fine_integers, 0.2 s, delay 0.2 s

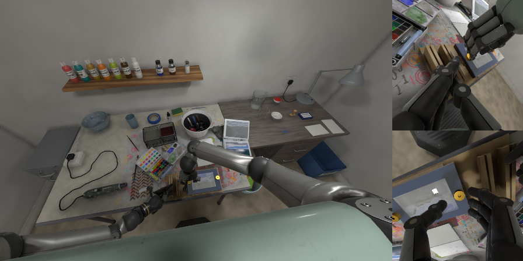R 401 -13 74, 1 1 -100, 28 96 1, 39, tips 0 -29 145, 23 27 146, 0 27 147, -23 27 146. L 360 100 75, 56 -69 -46, -54 -72 43, 0, tips 0 -22 142, 23 -3 154, 0 -34 158, -23 -9 156. Base. Head -9 52. Camera 127 -10 888, 61 -9 -78, -15 -99 0
40084,-1267,7410,4355,31029,136,3872,0,-2929,14486,2303,2690,14644,0,2713,14697,-2303,2669,14631,36006,10038,7547,21854,-4265,10401,0,0,-2207,14239,2303,-315,15444,0,-3362,15785,-2303,-901,15567,0,0,0,-1507,8991

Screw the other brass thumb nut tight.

40055,-3945,7681,-4373,31104,118,3814,0,-2931,14490,2303,2708,14641,0,2702,14703,-2303,2609,14650,35932,10159,7089,21945,-4306,10346,0,0,-3687,13209,2303,-945,15577,0,-1646,15678,-2203,-2580,15789,-4,-6,-3,-1530,8986
